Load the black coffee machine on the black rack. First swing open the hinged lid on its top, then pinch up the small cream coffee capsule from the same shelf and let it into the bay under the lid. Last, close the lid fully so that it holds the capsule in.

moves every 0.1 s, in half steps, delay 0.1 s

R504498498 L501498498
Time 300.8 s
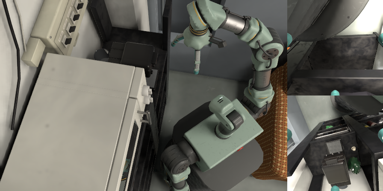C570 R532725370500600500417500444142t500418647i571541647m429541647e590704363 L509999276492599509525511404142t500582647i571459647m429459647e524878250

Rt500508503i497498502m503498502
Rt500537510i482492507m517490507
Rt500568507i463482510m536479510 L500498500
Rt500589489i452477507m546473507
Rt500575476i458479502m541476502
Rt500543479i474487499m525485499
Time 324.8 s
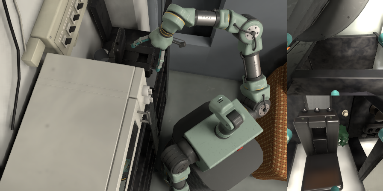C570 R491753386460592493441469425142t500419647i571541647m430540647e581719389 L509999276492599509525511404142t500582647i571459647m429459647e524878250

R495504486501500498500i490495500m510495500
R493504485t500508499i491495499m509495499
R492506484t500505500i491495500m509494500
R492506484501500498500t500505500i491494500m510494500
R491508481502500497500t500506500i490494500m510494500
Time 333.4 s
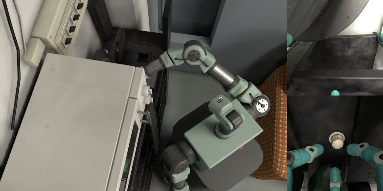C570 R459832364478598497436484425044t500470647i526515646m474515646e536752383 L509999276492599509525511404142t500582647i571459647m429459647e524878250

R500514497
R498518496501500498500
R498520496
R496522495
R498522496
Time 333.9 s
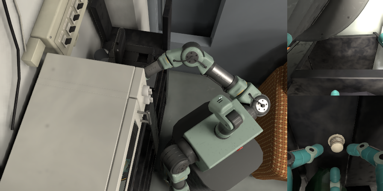C570 R458836363479598498436485425044t500470647i526515646m474515646e534754382 L509999276492599509525511404142t500582647i571459647m429459647e524878250

R498524496
R498524496501500498500
R498526496
R499524494e489528502
R501522496e491530509
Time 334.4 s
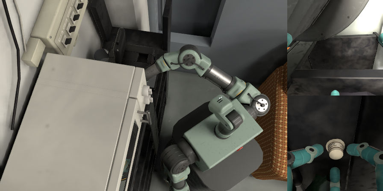C570 R457842363480598498436486425044t500470647i526515646m474515646e532758381 L509999276492599509525511404142t500582647i571459647m429459647e524878250

R502516497e494524508
R503512500e493516502
Re496508499
hold
R502502497
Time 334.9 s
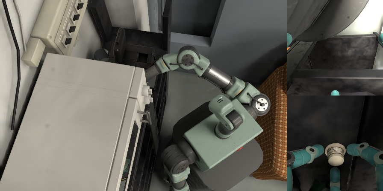C570 R457845362480598499436486425044t500471646i526515646m474515646e531762382 L509999275492599509525511404142t500582647i571459647m429459647e524878250

R502502497500500500500
Rt500498501
hold
R502498497
R504494495t500503500i497498500m503499500
Rt500504500i496498500m504498500
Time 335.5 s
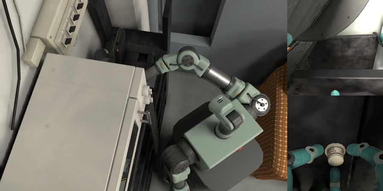C570 R457845362480598499436486425044t500470646i526515646m474515646e530762382 L509999276492599509525511404142t500582647i571459647m429459647e524878250

Rt500505500i496498500
R504496498t500504500i496498500m504498500
Rt500504500i496498500m504498500
Rt500505500i496498500m504498500
Rt500505500i496498500m504498500
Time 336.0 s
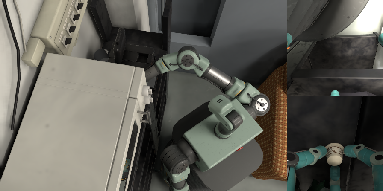C570 R457845362480598499436486425032t500477646i521512647m479512646e531761382 L508999275492599509525511404142t500582647i571459647m429459647e524878250

Rt500505500i496498500m504498500
Rt500499500i500499500m504498500
Ri501500499m504498500
Rt500504499i496497498m502498499
Rt500507498i492495497m505497497
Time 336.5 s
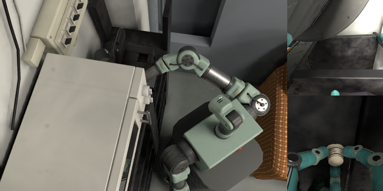C570 R457845362480598499436486425026t500479647i519511647m484510647e531761382 L509999275492599509525511404142t500582647i571459647m429459647e524878250

Rt500506498i493496498m504498498
Rm504498498
hold
hold
R503494500
R504488501
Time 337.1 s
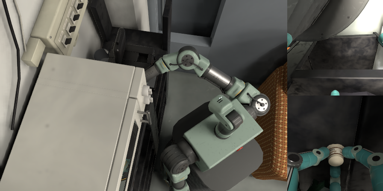C570 R457845362480598499436486425023t500481647i518511647m484509646e531761382 L509999276492599509525511404142t500582647i571459647m429459647e524878250

R505482504
R505478504
R505476504499500502500
R505472504
R506470505
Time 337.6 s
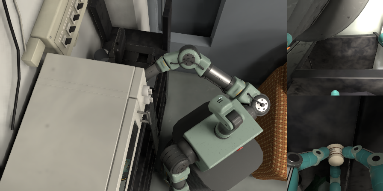C570 R457841362480598498436485425023t500481647i518511647m484509646e531759382 L509999276492599509525511404142t500582647i571459647m429459647e524878250

R508470503
R509472501499500502500
R509474501
R510474503
R510476503
